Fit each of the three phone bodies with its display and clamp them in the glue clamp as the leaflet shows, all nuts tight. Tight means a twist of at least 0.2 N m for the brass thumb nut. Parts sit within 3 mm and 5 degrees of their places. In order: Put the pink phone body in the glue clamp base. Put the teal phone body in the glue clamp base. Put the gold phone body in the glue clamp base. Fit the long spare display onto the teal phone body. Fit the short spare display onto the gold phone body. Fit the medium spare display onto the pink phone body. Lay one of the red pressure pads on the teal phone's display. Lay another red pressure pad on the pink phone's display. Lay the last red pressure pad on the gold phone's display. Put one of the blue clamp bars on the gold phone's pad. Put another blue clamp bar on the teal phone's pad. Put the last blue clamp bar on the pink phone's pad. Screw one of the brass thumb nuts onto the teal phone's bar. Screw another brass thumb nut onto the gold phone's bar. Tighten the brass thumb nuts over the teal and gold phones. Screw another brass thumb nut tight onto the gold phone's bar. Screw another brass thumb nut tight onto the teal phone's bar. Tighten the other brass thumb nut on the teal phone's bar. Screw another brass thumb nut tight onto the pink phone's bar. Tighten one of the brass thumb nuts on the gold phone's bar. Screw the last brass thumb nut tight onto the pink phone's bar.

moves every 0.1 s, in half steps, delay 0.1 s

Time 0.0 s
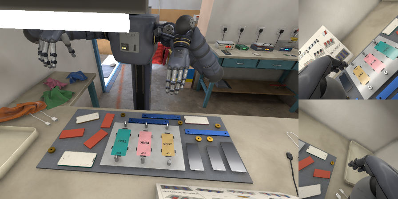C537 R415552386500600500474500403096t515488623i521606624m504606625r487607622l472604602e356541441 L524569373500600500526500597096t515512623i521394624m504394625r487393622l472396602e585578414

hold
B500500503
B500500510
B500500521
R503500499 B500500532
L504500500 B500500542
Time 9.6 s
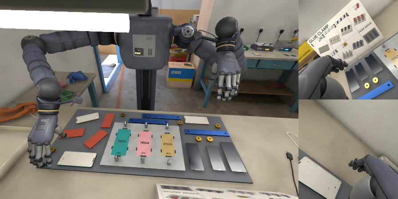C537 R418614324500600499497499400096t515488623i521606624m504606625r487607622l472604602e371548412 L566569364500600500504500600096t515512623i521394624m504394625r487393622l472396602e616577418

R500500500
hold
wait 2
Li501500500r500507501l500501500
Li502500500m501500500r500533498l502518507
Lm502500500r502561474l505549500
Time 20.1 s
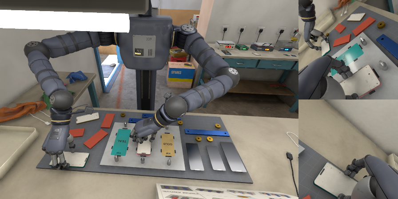C537 R425625324500600499495499400043t515518624i524575625m506578625r490542556l478542551e375553407 L498620343499600500600500496040t515480624i523427625m507425626r490457556l478458551e586569384

hold
hold
L498500499
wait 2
Lt500493499i500502500m499504499
L498498499t500500499i500496500m499498499r500501504l501502502
L498494499t500508500i500490500m500492500l501503506
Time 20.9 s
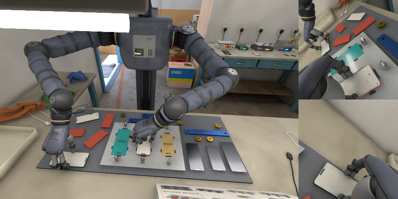C537 R425625324500600499495499400043t515518624i524575625m506578625r490542556l478542551e375553407 L497621342499600500600501496040t515481624i523427625m506425626r490457556l478458551e585570384

L500492500t500511500i500488500m500490500r500502508l501502507
L500488500l500501505
L500484500r500501504l500500502
L500486500l500500501
Lr500500501
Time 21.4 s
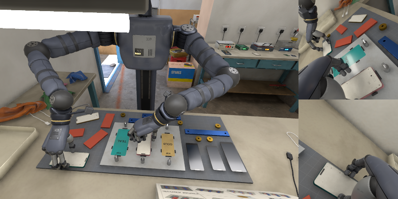C537 R425625324500600499495499400043t515518624i524575625m506578625r490542556l478542551e375553407 L497618342499600500600501496061t515491624i523415625m506415625r490460565l478461559e585569384

hold
hold
R502496504500502500500 L517494496
R506486506500506500500 L540488492
R521472508500520500500 L571488488
R538464515500534500500 L596494487
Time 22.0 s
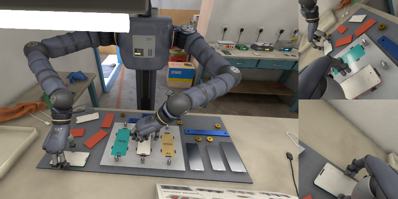C537 R426624324500600500493500400043t515518624i524575625m506578625r490542556l478542551e375553407 L501616342499600500600501496062t515492624i523415625m506415625r490460566l478461559e588568385

R555464521502548501500 L611496485e560486533
R563466524502558501500 L614496485
R568466527500562500500e566496437 L613496482
R569466530500564500500e573496437 L613502482
R572468529499566502500e582500438 L613504482
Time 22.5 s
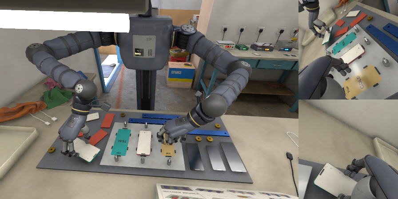C537 R439615330500600500451500413043t515518624i524575625m506578625r490542556l478542551e385552397 L529615338499600499600501496062t515492624i523415625m506415625r490460566l478461559e603565394

R572474529502566501500e592502440 L612504481501500498500
R572480529502566501500e596490445 L612506481
R570484528502566501500e598468451 L611508483
R567492528502566501500e601460457 L610512484
R566504530502564501500e593468469 L610514487
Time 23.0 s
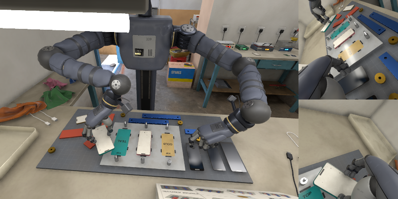C537 R458609338500600499410500456043t515518624i524575625m506578625r490542556l478542551e408550383 L559616333499600500600501496062t515492624i523415625m506415625r490460566l478461559e611563401

R563524528500560500500e588486477 L605514488
R554542523500554500500e581496485 L595516489
R535546513501534498500e555504492 L570518490
R517538504501516498500e534510495 L546516491
R503526502 L521512497501502498500
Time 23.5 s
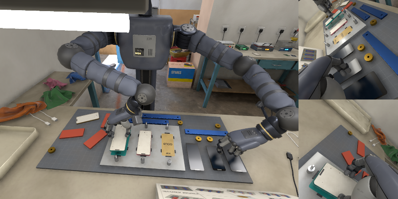C537 R472616344500600500400500503043t515518624i524575625m506578625r490542556l478542551e430546377 L585621330499600500600501496062t515492624i523415625m506415625r490460566l478461559e612562403

hold
hold
hold
hold
hold
